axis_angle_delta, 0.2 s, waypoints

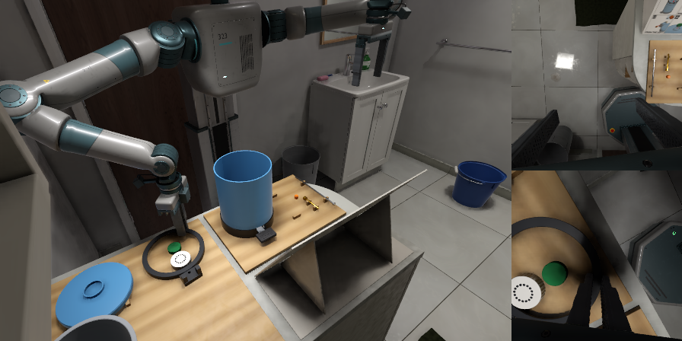R 332 -428 28, 0 0 -100, -68 74 0, 14. L 495 268 378, 0 0 -100, 1 -100 0, 128. Base. Camera 968 -635 655, -64 53 -56, 66 75 -5

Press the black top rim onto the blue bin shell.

right position: 0.0 0.0 0.1; rotation: -0.50 -0.87 -0.04 0.1; gripper: 0.0
left position: 0.0 0.0 0.0; rotation: -1.00 0.02 0.03 0.1
base: 0.0 0.0 0.0
